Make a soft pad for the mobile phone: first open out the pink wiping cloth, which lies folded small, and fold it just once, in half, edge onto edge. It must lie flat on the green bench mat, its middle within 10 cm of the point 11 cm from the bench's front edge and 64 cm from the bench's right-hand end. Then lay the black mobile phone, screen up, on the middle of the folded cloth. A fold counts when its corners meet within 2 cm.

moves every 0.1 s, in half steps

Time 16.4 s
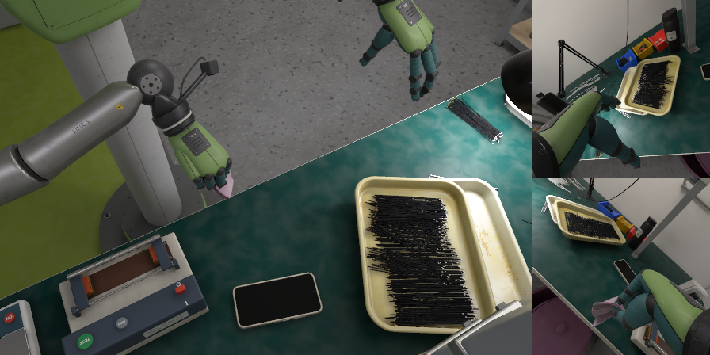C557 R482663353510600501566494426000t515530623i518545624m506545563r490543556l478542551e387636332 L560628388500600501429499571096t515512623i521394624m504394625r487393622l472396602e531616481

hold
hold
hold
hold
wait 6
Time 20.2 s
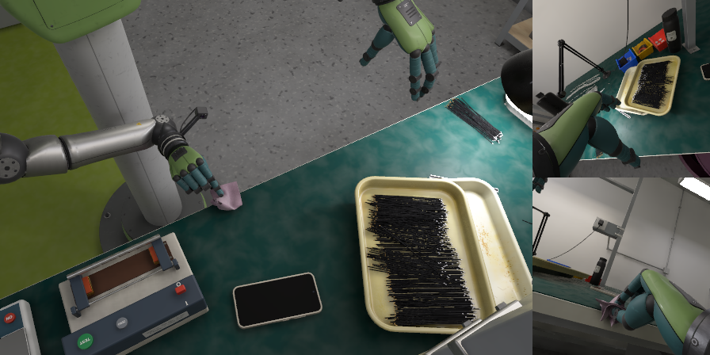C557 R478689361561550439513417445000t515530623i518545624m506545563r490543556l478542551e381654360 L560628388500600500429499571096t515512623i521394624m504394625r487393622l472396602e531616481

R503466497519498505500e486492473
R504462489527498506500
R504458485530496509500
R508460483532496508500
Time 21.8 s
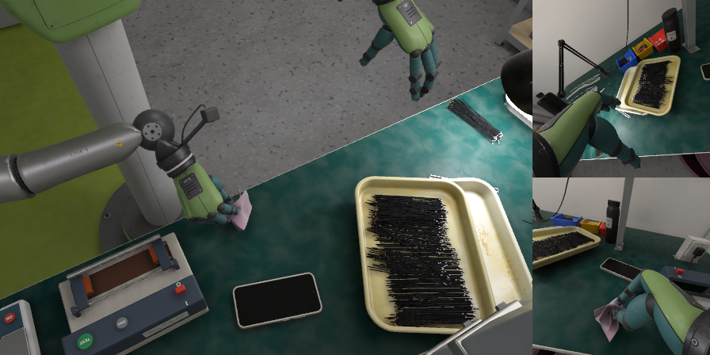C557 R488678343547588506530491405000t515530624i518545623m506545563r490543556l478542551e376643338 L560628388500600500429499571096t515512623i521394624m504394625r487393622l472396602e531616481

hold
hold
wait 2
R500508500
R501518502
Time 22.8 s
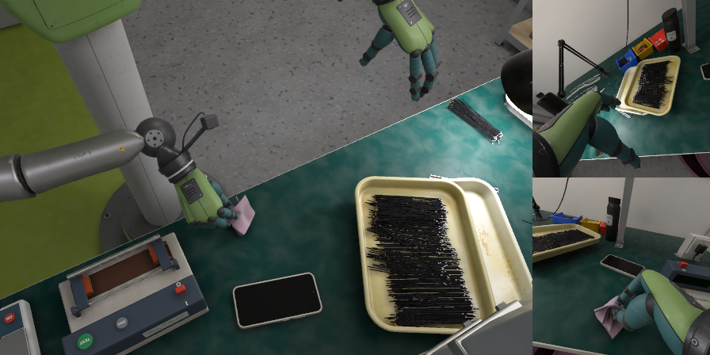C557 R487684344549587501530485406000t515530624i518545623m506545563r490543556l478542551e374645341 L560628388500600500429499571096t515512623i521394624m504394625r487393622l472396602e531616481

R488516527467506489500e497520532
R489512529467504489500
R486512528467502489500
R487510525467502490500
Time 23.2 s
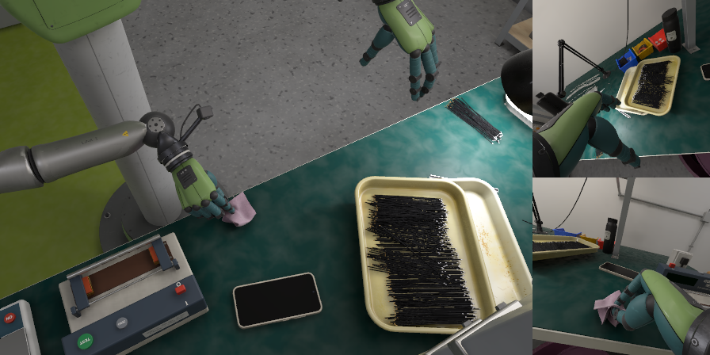C557 R485687349554582482526463411000t515530624i518545623m506545563r490543556l478542551e374649348 L560628388500600500429499571096t515512623i521394624m504394625r487393622l472396602e531616481

R490508522473502492500
R496504515480500494500
R497504508489500496500
R499502503
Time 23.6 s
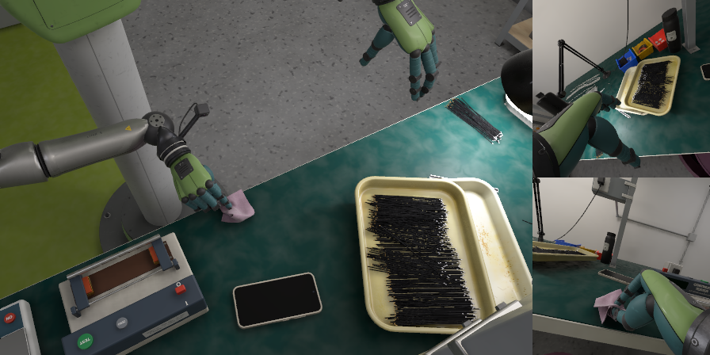C557 R483688353558574466523445419000t515530624i518545623m506545563r490543556l478542551e374651352 L560628388500600500429499571096t515512623i521394624m504394625r487393622l472396602e531616481

hold
R500500500
Ri500502501
hold
Ri500502501
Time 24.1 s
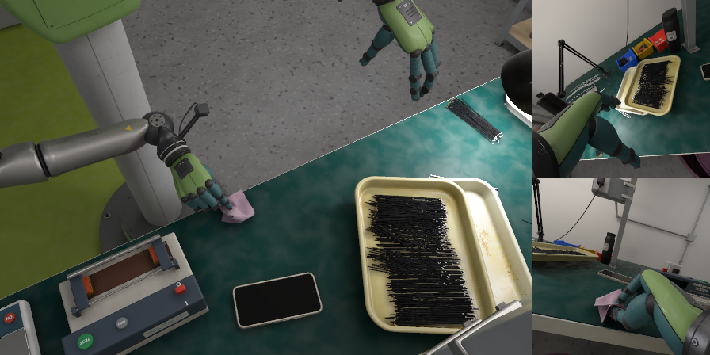C557 R483688353559574466523446419000t515532623i518547624m506545563r490543556l478542551e374651352 L560628388500600500429499571096t515512623i521394624m504394625r487393622l472396602e531616481

Ri501502501
Ri501502501
Ri501502501
Ri500502501
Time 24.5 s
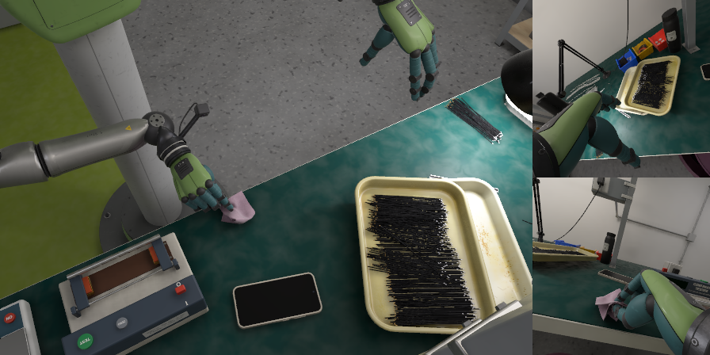C557 R483688353559574467523446419000t516536622i519552626m506545563r490543556l478542551e374651352 L560628388500600500429499571096t515512623i521394624m504394625r487393622l472396602e531616481

Ri501502501
Ri501502501
Ri501502501
hold
Ri501502500
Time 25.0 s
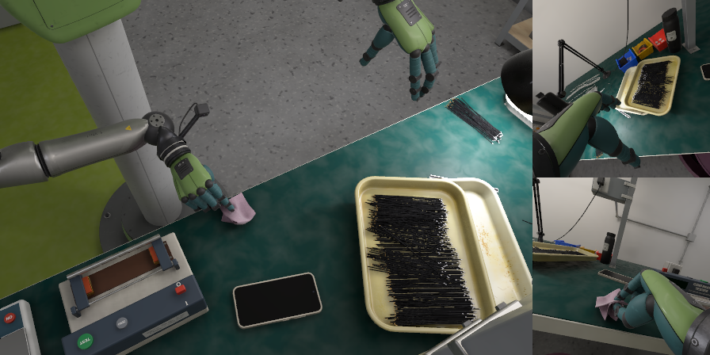C557 R483688353559574467523446419000t516538622i520554627m506545563r490543556l478542551e374651352 L560628388500600500429499571096t515512623i521394624m504394625r487393622l472396602e531616481

hold
hold
Ri500502501
hold
hold
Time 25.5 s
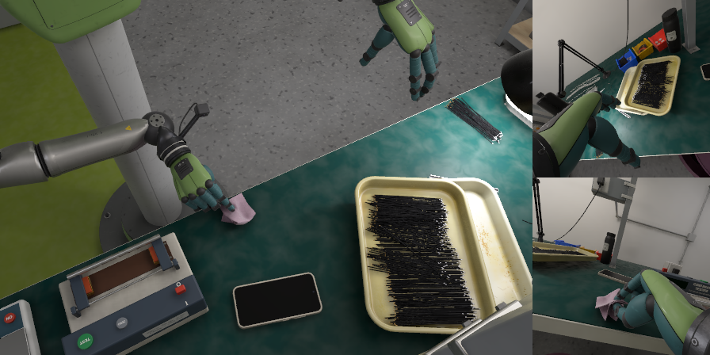C557 R483688353559574467523446419000t516538622i520555627m506545563r490543556l478542551e374651352 L560628388500600500429499571096t515512623i521394624m504394625r487393622l472396602e531616481

Ri500502500
hold
Ri500502500
Ri500502500
hold
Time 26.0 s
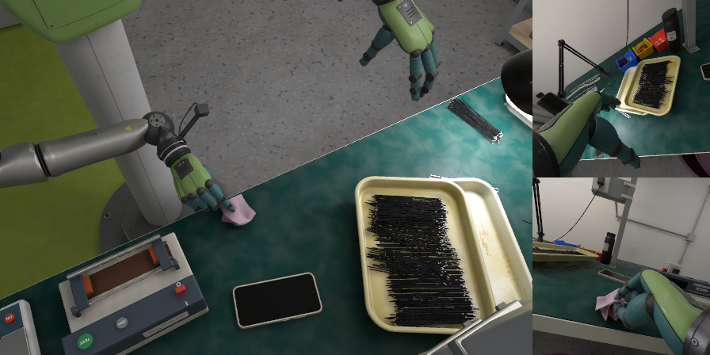C557 R483688353559574467523446419000t516538622i520558627m506545563r490543556l478542551e374651352 L560628388500600500429499571096t515512623i521394624m504394625r487393622l472396602e531616481

Ri501502500
hold
Ri500502500
Ri500502500
Ri500502500
R497498508i500502500
R493498514i500502500
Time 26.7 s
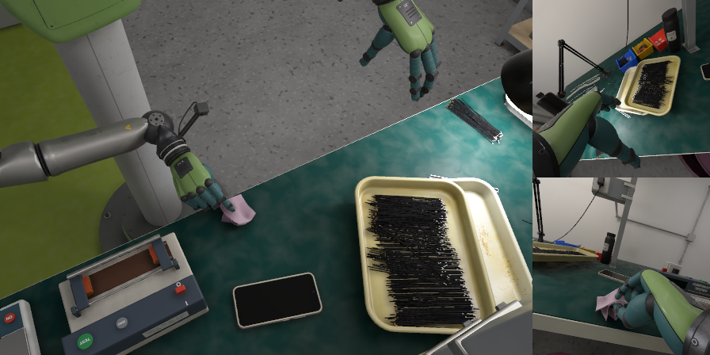C557 R482688354559574467523446419000t516538622i521562627m506545563r490543556l478542551e374651352 L560628388500600500429499571096t515512623i521394624m504394625r487393622l472396602e531616481

R494498511i500502500
R497500503i500502500
Ri500502500
Ri500502500
Ri500502500
R502502495
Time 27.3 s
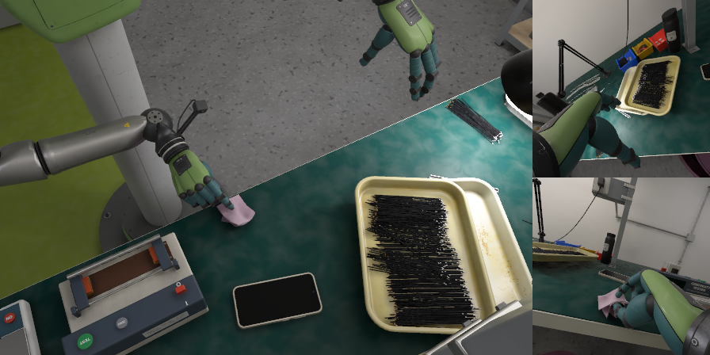C557 R482688355559574467523446419002t516538622i521565627m506545563r490543556l478542551e373652353 L560628388500600500429499571096t515512623i521394624m504394625r487393622l472396602e531616481

R504504489
R505504491
hold
hold
hold
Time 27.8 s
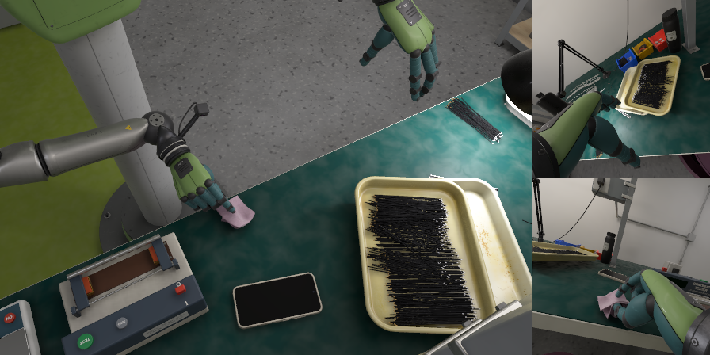C557 R483688353558574466523446419002t516538622i521566627m506545563r490543556l478542551e374652353 L560628388500600500429499571096t515512623i521394624m504394625r487393622l472396602e531616481

Rt499496503i495492499m500499511r500497510l501497509
hold
Rt499499502i497492499
Rt500503500i500493499
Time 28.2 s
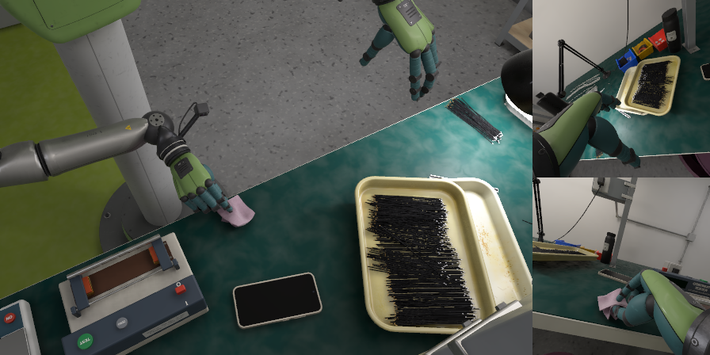C557 R483688353559574467523446419001t515535624i516558626m506544573r490540566l479539559e374652352 L560628388500600500429499571096t515512623i521394624m504394625r487393622l472396602e531616481

Rt500505500i500494500
Rt500504500i500495500
Rt500504500i501494499
Rt500505500i501493498
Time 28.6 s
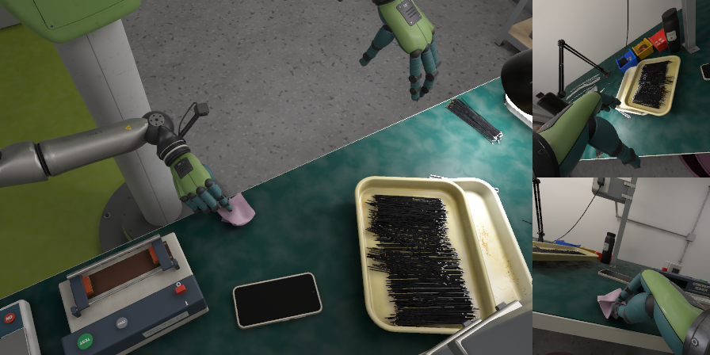C557 R483688353559574467523446419000t515537625i516553626m506544574r490540566l479539560e374652352 L560628388500600500429499571096t515512623i521394624m504394625r487393622l472396602e531616481

Rt500507499
Rt500506498
Rt501510497i502490497m500500499r500500498l500501498
Rt501514495i502486495m500500497r500500497l501500497
Rr500500497l501500497
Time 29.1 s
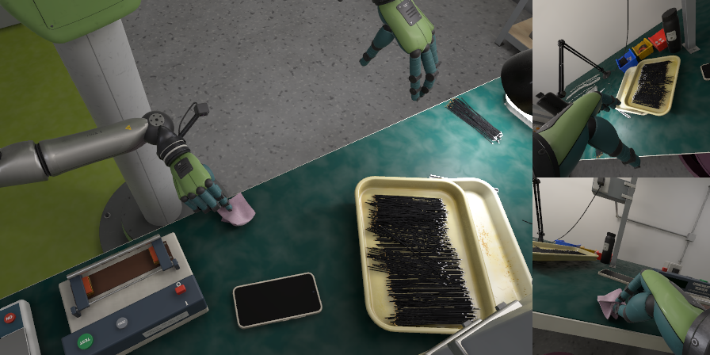C557 R483688353559574467523446419000t515537625i516552626m506544572r490540564l479539557e374652353 L560628388500600500429499571096t515512623i521394624m504394625r487393622l472396602e531616481

Rm500500497r500500497l501501497
Rm500500497r500500497l501500497
R500494500502498505500m500500497r500500497l500500498
R501484502509496509500m500500497r500500497l500500498e502492484
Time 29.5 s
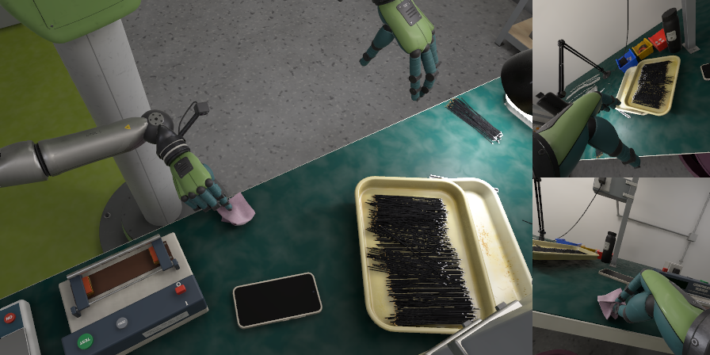C557 R482688353558575467524447419000t515537625i516552626m506544569r490540560l479539555e373651352 L560628388500600500429499571096t515512623i521394624m504394625r487393622l472396602e531616481

R503470501514494516500m500500497r500501497l500500498e504488474
R504460500516490526500m500500497l500501498
R504456498517486528500m500500497r500501498
R504454498517482529500l500501499
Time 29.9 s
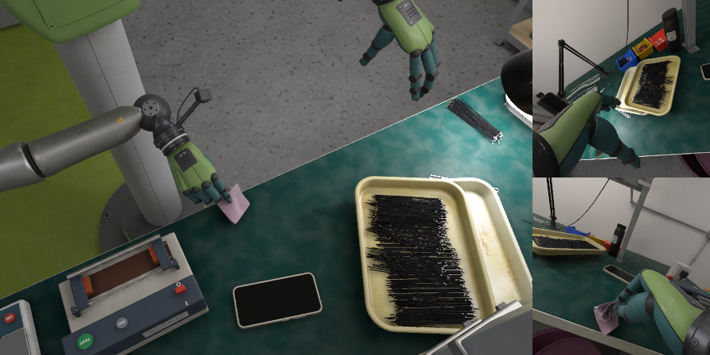C557 R483679354544588482539463416000t515537625i516552626m506544564r490541557l479540552e375648346 L560628388500600500429499571096t515512623i521394624m504394625r487393622l472396602e531616481

R502454499515480528500m500501498r500501499l500501499
R502454499512480527500e523472459
R502454499508478529500r500501499l500501499e529468457
R502456499506476528500r499501499e531468460
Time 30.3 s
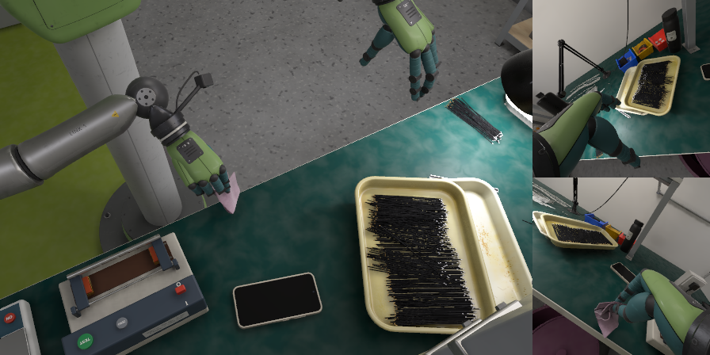C557 R483670354527596495558480421000t515537625i516552626m506545563r490542556l478542551e379643338 L560628388500600501429499571096t515512623i521394624m504394625r487393622l472396602e531616481

R502456499503474527500r499501499e531468462
R502456499503474527500e533466466
R503460501503476523500r500501500e533468470
R501470502504482518500
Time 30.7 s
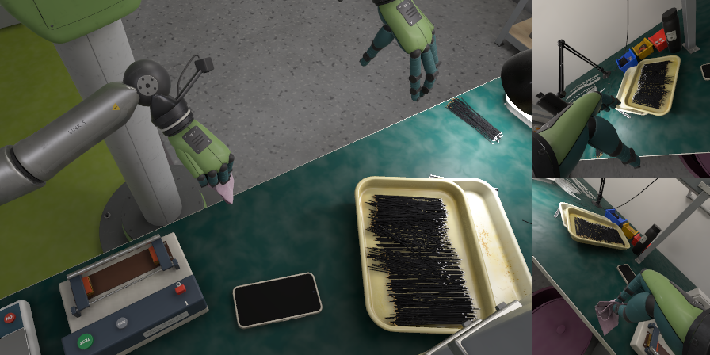C557 R482661355509600501574494433000t515537625i516552626m506545563r490543556l478542551e386636330 L560628388500600501429499571096t515512623i521394624m504394625r487393622l472396602e531616481

R500480500501488513500
hold
R500498500
hold
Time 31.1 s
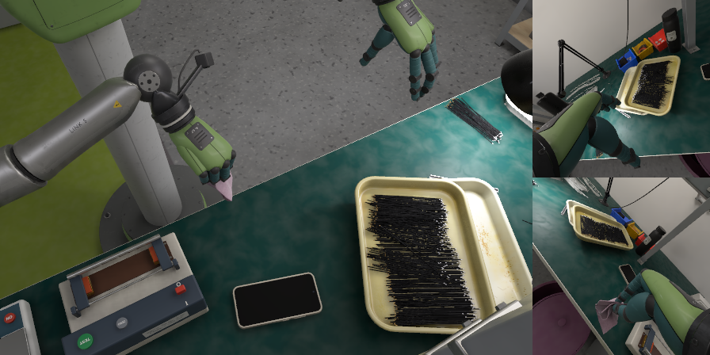C557 R482659355506600501576497436000t515537625i516552626m506545563r490543556l478542551e388634329 L560628388500600500429499571096t515512623i521394624m504394625r487393622l472396602e531616481

hold
hold
hold
hold
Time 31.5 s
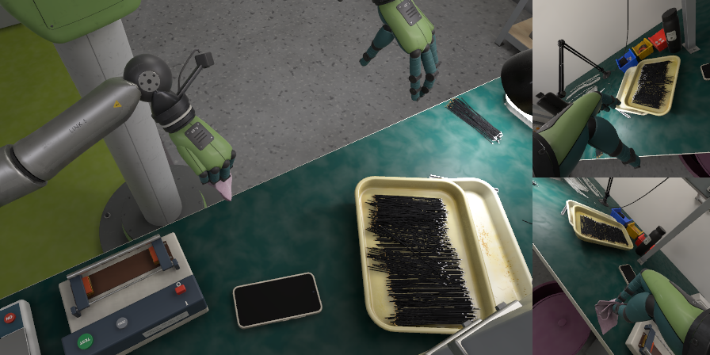C557 R482659355506600501576497435000t515537625i516552626m506545563r490543556l478542551e388634329 L560628388500600500429499571096t515512623i521394624m504394625r487393622l472396602e531616481

hold
R509506500502494505500
R520514500504488509500
R529522500506482515500
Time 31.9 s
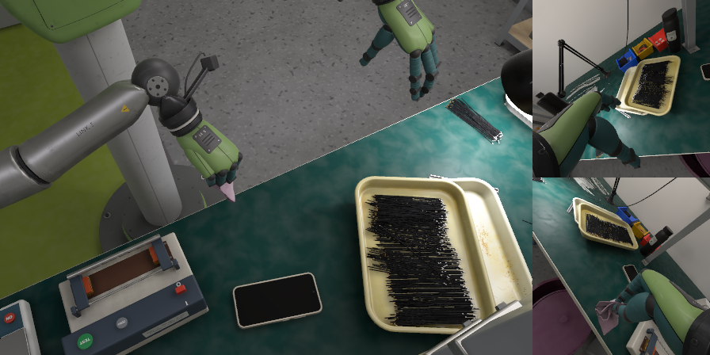C557 R485661355500600504580502440000t515537625i516552626m506545563r490543556l478542551e390633329 L560628388500600501429499571096t515512623i521394624m504394625r487393622l472396602e531616481

R533526501506478519500
R537528499507476521500
R538528501509474520500
R534530503508476518500
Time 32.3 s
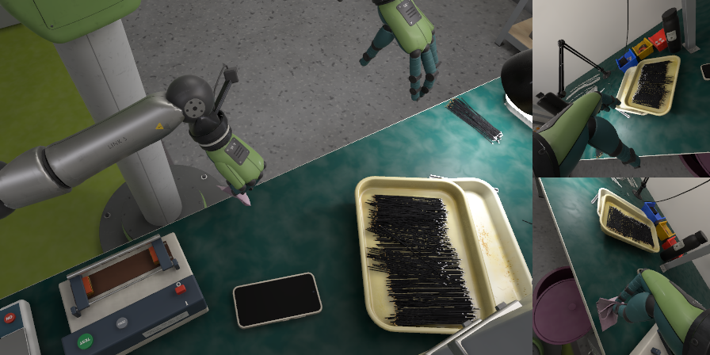C557 R492668355484598508588518457000t515537625i516552626m506545563r490543556l478542551e399630329 L560628388500600501429499571096t515512623i521394624m504394625r487393622l472396602e531616481

R532532503508480518500
R530536504509482520500
R528540503509484520500
R521540502505488517500
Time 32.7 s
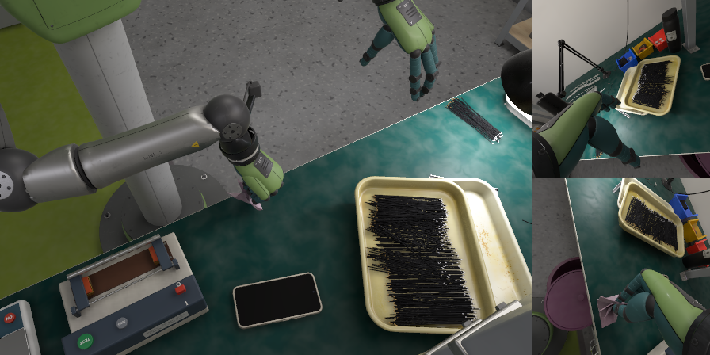C557 R497676356468594512589534470000t515537625i516552626m506545563r490543556l478542551e409628332 L560628388500600501429499571096t515512623i521394624m504394625r487393622l472396602e531616481

R515534504505492515500
R513526505505494515500
R512520503505496515500
R512512503504496514500
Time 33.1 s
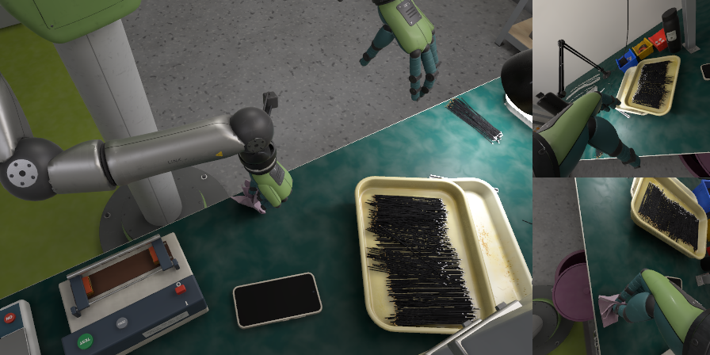C557 R500681357458590513586544474000t515537625i516552626m506545563r490543556l478542551e416626336 L560628388500600501429499571096t515512623i521394624m504394625r487393622l472396602e531616481

R511508504503496512500
R506504504501496508500
hold
hold
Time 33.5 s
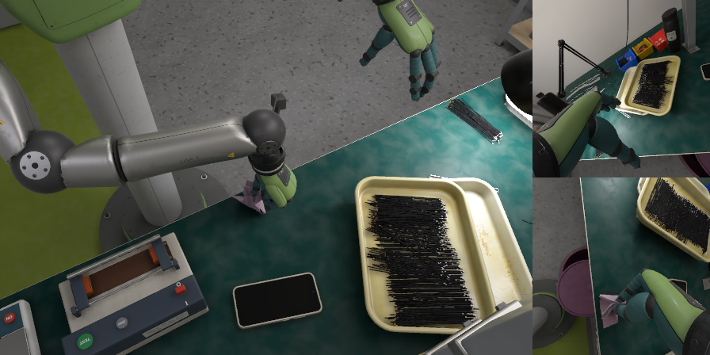C557 R501682357452587513584550477000t515537625i516552626m506545563r490543556l478542551e421625338 L560628388500600501429499571096t515512623i521394624m504394625r487393622l472396602e531616481

hold
R509502505501494502500
R517506510501488506500e530484513
R521508513502484510500e541472513
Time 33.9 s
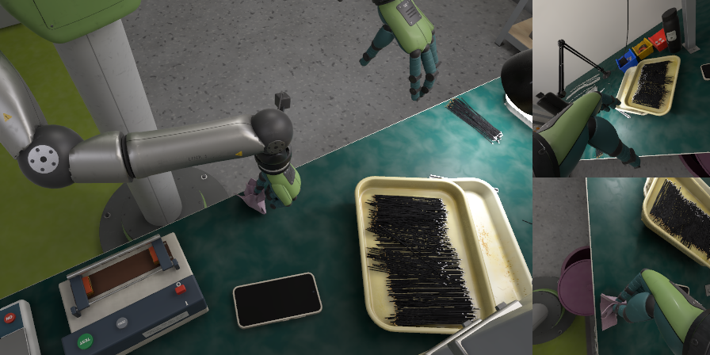C557 R503682359448585511583553483000t515537625i516552626m506545563r490543556l478542551e424623340 L560628388500600501429499571096t515512623i521394624m504394625r487393622l472396602e531616481

R518508512502482510500e541468513
R518508512501484508500e539468514
R518508512501484506500e538470516
R511506506500490504500e523482512
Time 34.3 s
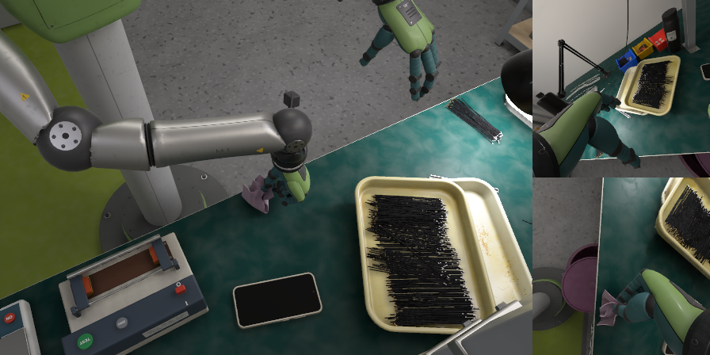C557 R506684360442582506581558492000t515537625i516552626m506545563r490543556l478542551e433617343 L560628388500600501429499571096t515512623i521394624m504394625r487393622l472396602e531616481

R503502503
hold
hold
hold
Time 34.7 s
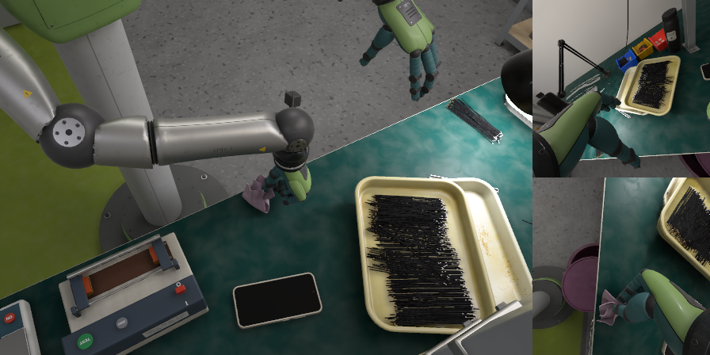C557 R507684361442581505581559493000t515537625i516552626m506545563r490543556l478542551e434616344 L560628388500600500429499571096t515512623i521394624m504394625r487393622l472396602e531616481

hold
hold
Rt500498499i501502500
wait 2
Rt499496500i501502501
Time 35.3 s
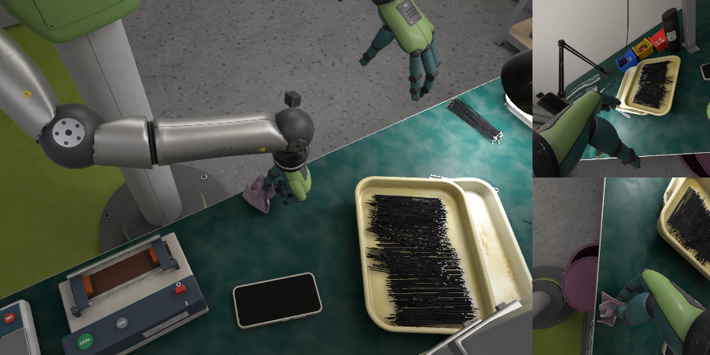C557 R507684361442581505581558493000t515536624i517553626m506545563r490543556l478542551e434616343 L560628388500600500429499571096t515512623i521394624m504394625r487393622l472396602e531616481

Rt499495500i501502500
Rt499495500i501502500
Rt499495500
Rt499495500i501501500
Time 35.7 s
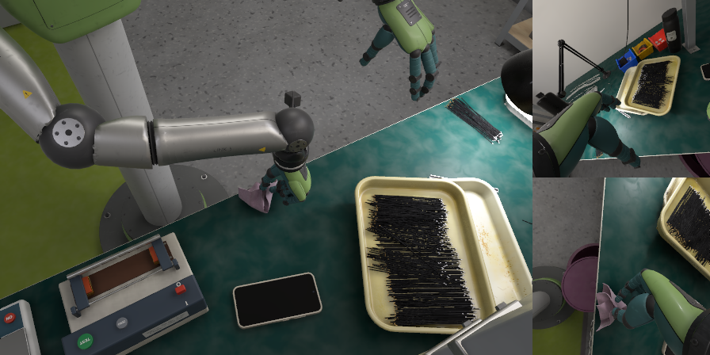C557 R507684361442581505581558493005t514530624i518555626m506545563r490543556l478542551e434616343 L560628388500600500429499571096t515512623i521394624m504394625r487393622l472396602e531616481

Ri501499500
hold
hold
Ri501500500
Ri501501500 Lm500501500
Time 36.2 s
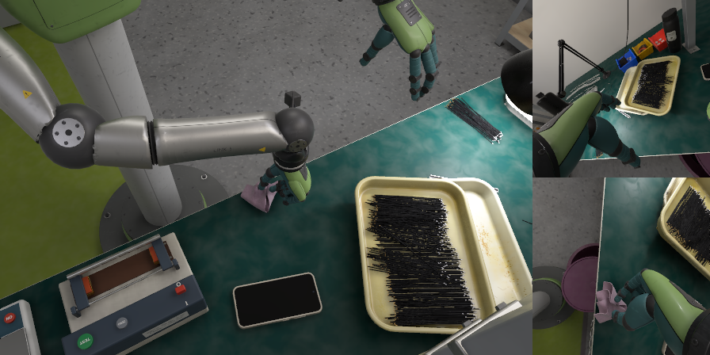C557 R507684361442581505581558493009t513526624i520555626m506545563r490543556l478542551e434616343 L560628388500600500429499571096t515512623i521394624m504394625r487393622l472396602e531616481

Li498500500m500515500r500508501l500501501
Ri501500500 Li496500500m500547485r500538496l502520507
Ri501499500 Li495500500m501554465r502562471l505552498
Lm502539454r503552451l507561471
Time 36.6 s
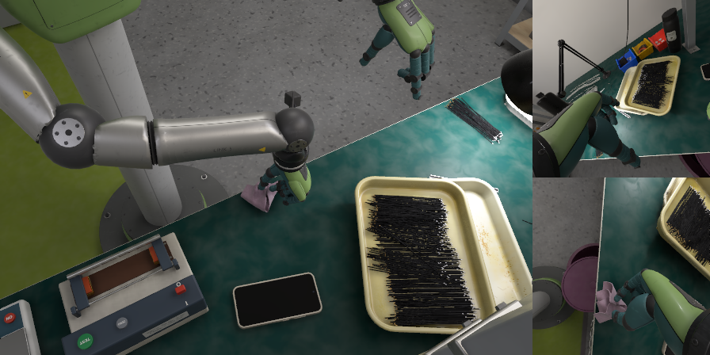C557 R507684361442581505581558493009t513526624i521555626m506545563r490543556l478542551e434616343 L560628388500600500429499571076t515512623i517395624m505448599r488449604l475437606e531616481

Li498500500m502516466r503524452l505539452
Lr501504474l502512465
Ri500501500 Ll500499484
hold
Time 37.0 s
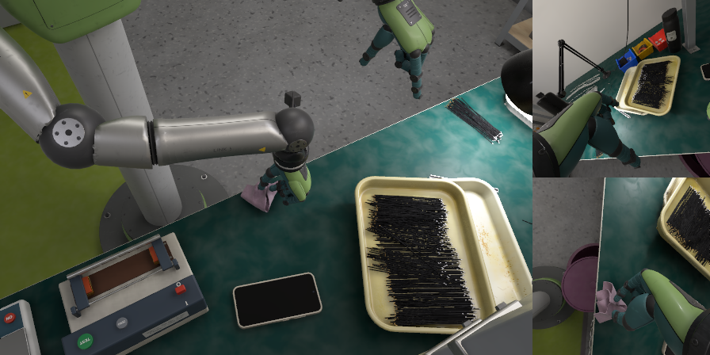C557 R507684361442581505581558493009t513526624i521555626m506545563r490543556l478542551e434616343 L560628388500600500429499571072t515512623i515395624m506456575r490460567l479462563e531616481

Ri499500500 Lt502485502i506501501m500500499
Lt503478503i506512504
Lt505463502i505513504
Lt504465499
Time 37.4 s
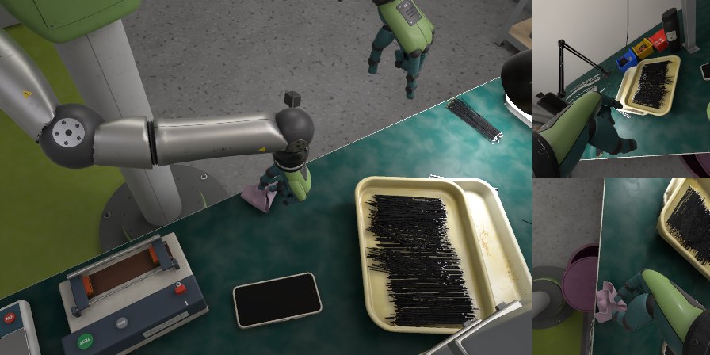C557 R507684361442581505581558493009t513526624i520555626m506545563r490543556l478542551e434616343 L560628388500600500429499571036t519482627i522406628m506456574r490460567l479461561e531616481

Ri501500500
hold
hold
Lt500499500
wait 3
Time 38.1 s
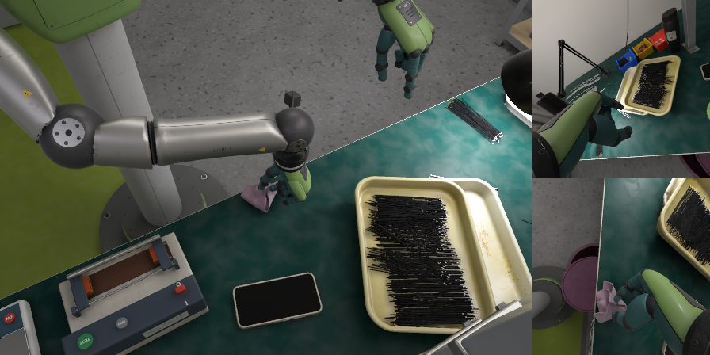C557 R507684361442581505581558493009t513526624i521555626m506545563r490543556l478542551e434616343 L560628388500600500429499571017t521464625i522408628m506456574r490460567l479461561e531616481

R506486499499502494500e495490485 L496502502497508499500
R511470500498506486500e487486471 L493506503493516499500
R510456498497512477500 L489508505490524498500
R507450495497518473500 L486510504488530499500
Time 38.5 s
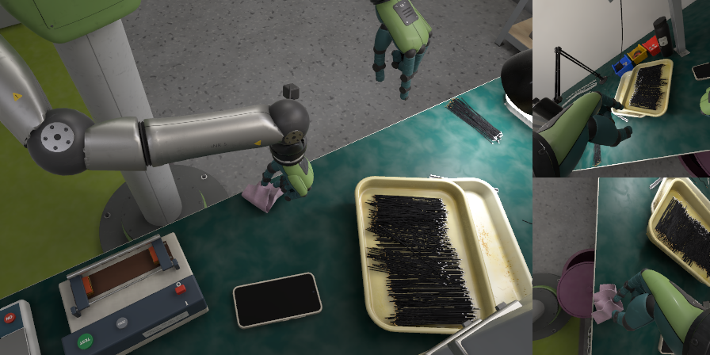C557 R509679361450587506586550488009t513526624i521555626m506545563r490543556l478542551e431614338 L558629388500600496437503578017t521464625i522408628m506456574r490460567l479461561e530616486

R496448491497522473500 L485514505488532497500
R484452489498524475500 L480520504485530496500
R479456487498526475500 L467538506478522494500
R477458488495526474500 L454558505470516491500
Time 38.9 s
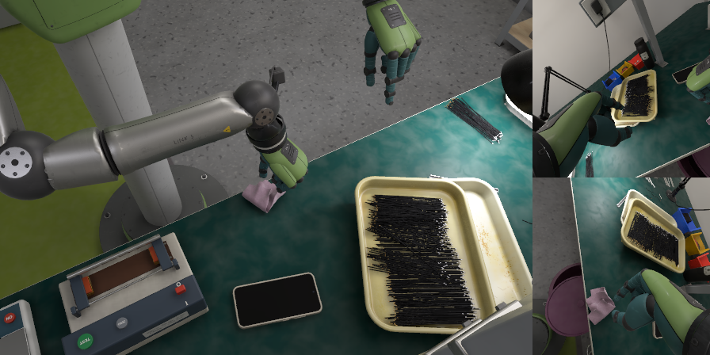C557 R508669359468594510591534474009t513526624i521555626m506545563r490543556l478542551e420615329 L555632389502599486454513588017t521464625i522408628m506456574r490460567l479461561e525617497

R474460490495526474500 L445568505467512490500
R466464487496526476500 L443568503468512492500
R446468476495526478500e430506465 L437566497469514494500
R425472468496526480500e413506462 L431568491471516493500
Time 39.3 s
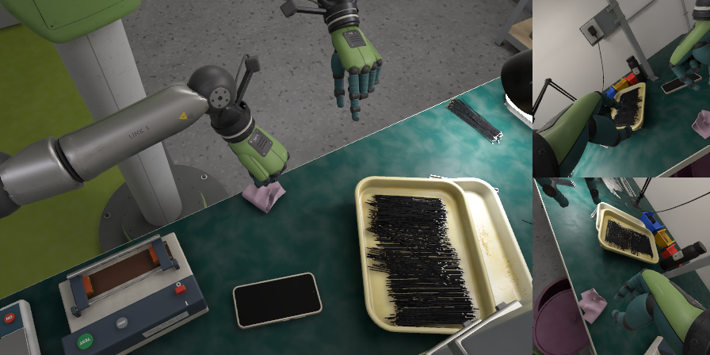C557 R502661356489599510588515455009t513526624i521555626m506545563r490543556l478542551e407617322 L543646389505593464464536586017t521464625i522408628m506456574r490460567l479461561e510625509

R409480462496524482500e400508466 L424568486472518495500
R402486460495524483500e391508471 L424566481472520497500
R400488461493524484500 L425564478472520497500
R401490458495524483500 L425564478474518496500
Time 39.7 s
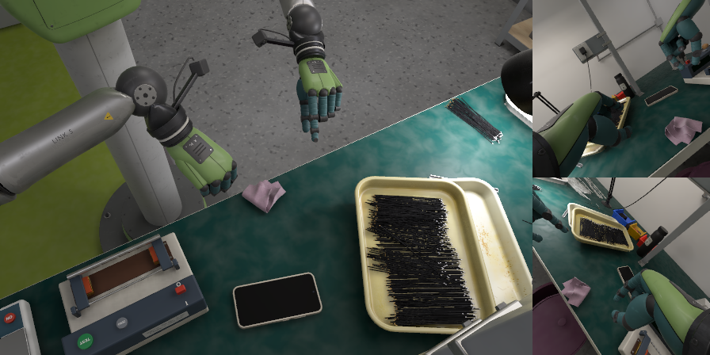C557 R480656347507600506578498437009t513526624i521555626m506545563r490543556l478542551e384619316 L524662384501582442479557580017t521464625i522408628m506456574r490460567l479461561e504628513

R401490458495524485500 L429562479476518495500
R402490460495524485500e385486496 L438558479479516496500
R402490460495524483500e381476502 L450550481484512498500
R402490460495524483500e381470509 L454542479489510500500
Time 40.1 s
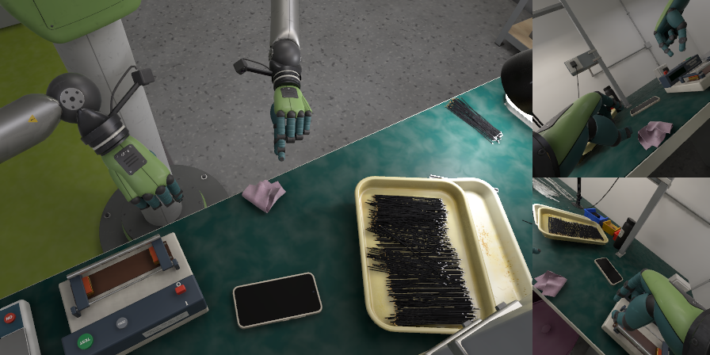C557 R459654338521598500564486425009t513526624i521555626m506545563r490543556l478542551e358616315 L511674379496572430489569572017t521464625i522408628m506456574r490460567l479461561e512625508

R399490459495524483500 L455542476491512500500
R402490460495524485500 L459540477491510500500
R420492467494520487500 L465534480493508499500
R441496476496514491500 L474526485496506500500
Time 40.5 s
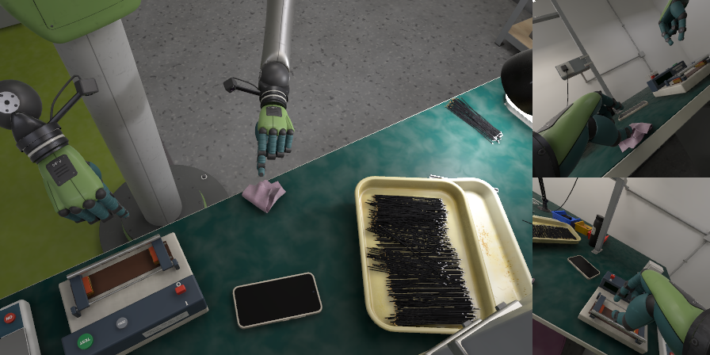C557 R439651330531595491549476416009t513526624i521555626m506545563r490543556l478542551e333607319 L502682374491567426495574568017t521464625i522408628m506456574r490460567l479461561e513630500

R470498487498508495500 L488514492
hold
L500500500500500500500
R502502499
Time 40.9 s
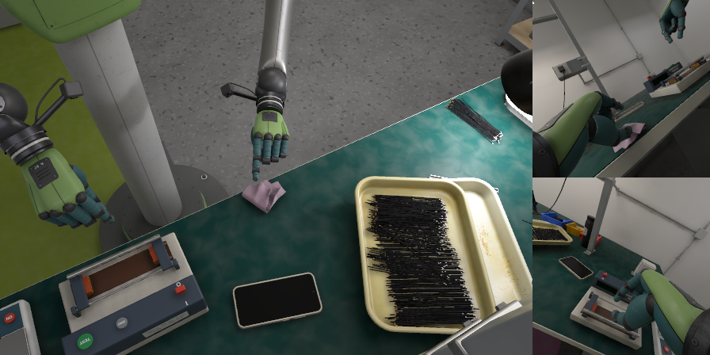C557 R435651328533594489545474415009t513526624i521555626m506545563r490543556l478542551e329604321 L500684373490566426496574567017t521464625i522408628m506456574r490460567l479461561e513631498

Lt494505500i493493498l500500499
L503494501505506498500i493499498
R500500500 L505484498513512494500i495504498
L507474495521518493500
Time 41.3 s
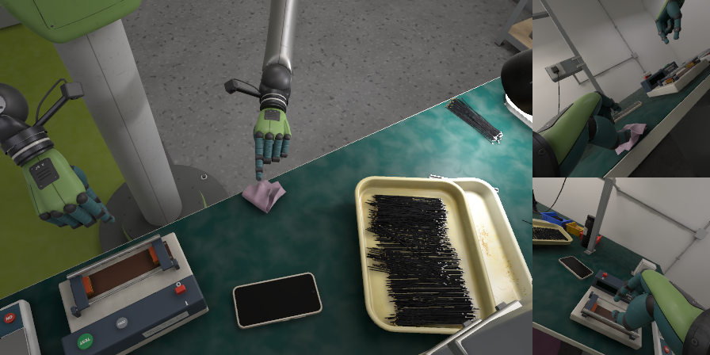C557 R435651328533594489545474415009t513526624i521555626m506545563r490543556l478542551e329604321 L501682373488571431502570572021t515469625i515410627m506456574r490460567l478461560e516628498

L507468495525524491500
L509470496525524491500i500505499
L511474495523522492500i500510500
L511480495517524488500i500511500e561420451
